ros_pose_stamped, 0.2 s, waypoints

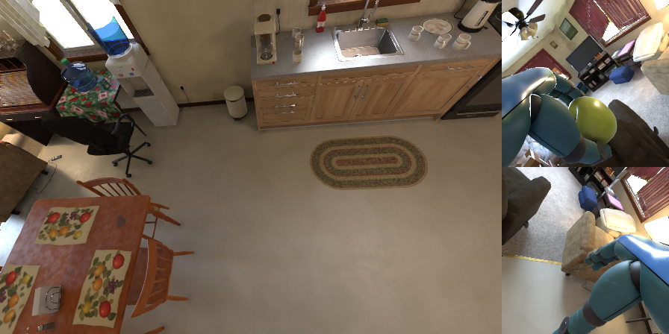R 557 -290 1250, 0 0 -100, 100 0 0, 96, tips 15 -12 123, 21 106 124, 4 106 125. L 571 153 1301, 42 0 -91, -91 0 -42, 56, tips 16 -10 124, 21 -80 125, 5 -81 125. Base. Camera -1474 -1922 2206, 35 -31 -88, -80 -58 -12
right_pose: {position: {x: 0.5568, y: -0.2896, z: 1.2498}, orientation: {x: 0.707, y: 0.707, z: -0.001, w: 0.000}}
right_gripper: {position: 0.0960}
right_thumb: {thumb_x: 0.0150, thumb_y: -0.0120, thumb_z: 0.1231}
right_index: {index_x: 0.0212, index_y: 0.1056, index_z: 0.1243}
right_middle: {middle_x: 0.0040, middle_y: 0.1063, middle_z: 0.1253}
left_pose: {position: {x: 0.5709, y: 0.1534, z: 1.3010}, orientation: {x: -0.690, y: 0.691, z: -0.152, w: 0.152}}
left_gripper: {position: 0.0558}
left_thumb: {thumb_x: 0.0156, thumb_y: -0.0099, thumb_z: 0.1244}
left_index: {index_x: 0.0207, index_y: -0.0802, index_z: 0.1254}
left_middle: {middle_x: 0.0046, middle_y: -0.0812, middle_z: 0.1254}
base: {forward: 0.0000, left: 0.0000, turn_left: 0.000}

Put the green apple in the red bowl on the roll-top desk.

right_pose: {position: {x: 0.5567, y: -0.2919, z: 1.2493}, orientation: {x: 0.707, y: 0.707, z: -0.001, w: -0.001}}
left_pose: {position: {x: 0.5707, y: 0.1509, z: 1.3018}, orientation: {x: -0.690, y: 0.691, z: -0.151, w: 0.153}}
left_gripper: {position: 0.0412}
left_thumb: {thumb_x: 0.0163, thumb_y: -0.0329, thumb_z: 0.1214}
left_index: {index_x: 0.0201, index_y: -0.0673, index_z: 0.1242}
left_middle: {middle_x: 0.0052, middle_y: -0.0733, middle_z: 0.1244}
base: {forward: 0.0566, left: -0.0030, turn_left: -0.130}
